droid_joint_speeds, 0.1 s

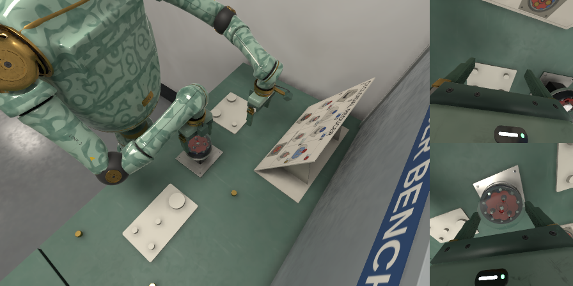R joints 33 9 -56 106 149 151 24, 338 -23 118, 0 0 -100, 36 93 0, 97. L joints 54 29 -61 83 92 -112 -115, 494 186 112, 0 0 -100, -27 -96 0, 108. Torso joints 437. Base. Camera 582 -405 806, -22 49 -84, 91 41 -1

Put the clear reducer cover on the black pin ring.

[-0.04, 0.00, 0.01, -0.01, -0.01, -0.04, 0.00, 0.20, 0.00, 0.00, 0.00, 0.01, 0.00, 0.00, 0.00, 0.02, 0.000, 0.000, 0.000, 0.00]
